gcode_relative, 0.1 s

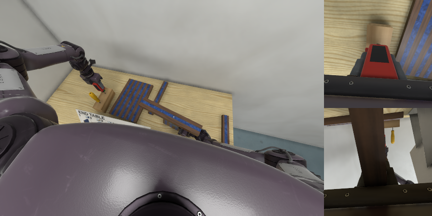R 355 15 111, 25 97 0, -97 25 0, 22. L 457 570 158, -1 0 -100, 3 -100 0, 42. Base. Camera 115 19 790, 42 11 -90, 25 -97 0

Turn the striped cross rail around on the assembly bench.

T1 G91 G1 X0.0 Y0.0 Z0.0 A0.0 B0.0 C0.0 S0.0
T2 G91 G1 X0.1 Y0.0 Z-0.4 A0.0 B0.0 C0.0 S31.8
